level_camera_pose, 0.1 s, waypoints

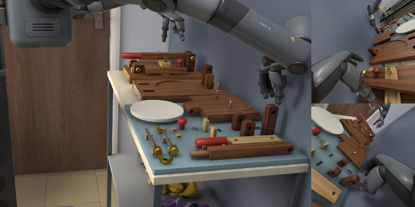R 348 305 947, 24 97 9, -25 -3 97, 33, tips 17 22 124, 26 72 125, 6 72 125, -13 40 67. L 98 268 1583, 15 98 -14, -72 21 66, 71, tips 17 13 122, 29 -106 124, 6 -44 75, -13 -40 67. Base. Camera 1246, 2 34 94, 100 -6 0
R587576487524597509475497597033t500500500i500500500m500500500r500500500 L524567646515598486428521566071t500500500i500500500m500500500r500500500 B500500500

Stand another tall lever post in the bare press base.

R587580487522597508475497597032 L524567646515598486427521565071
